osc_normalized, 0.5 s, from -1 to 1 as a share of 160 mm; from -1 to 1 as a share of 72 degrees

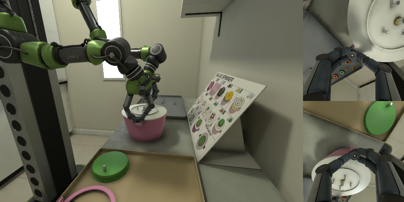R 563 -136 132, -4 -3 -100, -85 -52 5, 15, tips 0 -15 143, 12 18 146, -12 16 145. L 541 89 132, 3 3 -100, -65 -76 -5, 15, tips 0 16 143, 12 -15 145, -12 -17 145. Base. Camera 727 -580 336, -24 93 -29, 97 25 -1

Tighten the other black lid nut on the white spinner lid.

[0.123, 0.020, 0.001, 0.001, 0.004, 0.101, 0.99, 0.000, 0.000, 0.000, 0.000, 0.000, 0.000, 0.000, 0.000, 0.000, -0.059, -0.008, 0.001, 0.002, 0.000, 0.100, 0.99, 0.000, -0.007, 0.001, 0.000, 0.000, 0.000, 0.000, 0.000, 0.000, 0.000, 0.000, 0.000]
